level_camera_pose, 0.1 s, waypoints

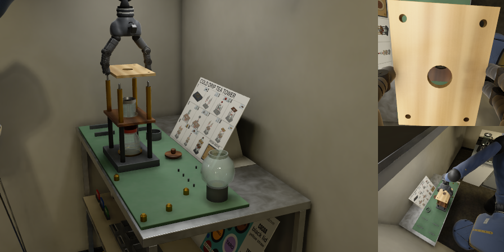R -221 274 1539, 0 100 0, -91 0 -42, 134, tips 0 -80 177, 15 76 178, -15 76 179. Base. Camera 643, 0 31 95, 100 -1 0
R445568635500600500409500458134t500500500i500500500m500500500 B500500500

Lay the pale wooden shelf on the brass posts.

R444571635500600500409499458120t500521503i500483502m500485502 B500501500
